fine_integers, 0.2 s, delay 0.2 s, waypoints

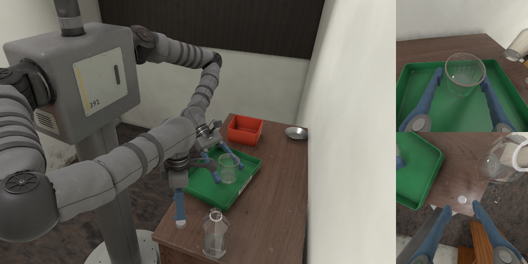R 411 -81 86, 0 0 -100, 58 -81 0, 56. L 462 166 41, 79 -32 -53, -37 -93 0, 98. Camera 718 -519 695, -41 73 -55, 87 49 0
41130,-8076,8627,29907,9562,-29,5594,46173,16626,4113,25473,-4959,14204,9772

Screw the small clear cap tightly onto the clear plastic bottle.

41129,-8076,2627,29907,9563,-39,5594,47087,16222,12513,27270,-5276,11321,9773
